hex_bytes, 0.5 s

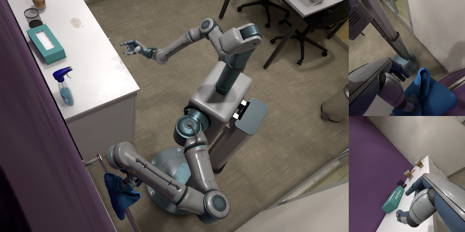R -118 1158 1066, -92 5 -40, -40 -9 91, 23, tips 16 19 122, 15 76 123, 6 36 86, -9 31 79, -18 32 70. L -11 1011 243, -29 88 -39, -79 -45 -42, 46, tips 15 -17 118, 21 -78 123, 4 -77 123, -13 -78 119, -28 -79 107. Camera 2075, 13 87 48, 99 -15 0

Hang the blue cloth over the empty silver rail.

800800800800800800C3180080080080080080080080080080080080080080080080080080080080080063E800800800800800800800800800800800800800800800
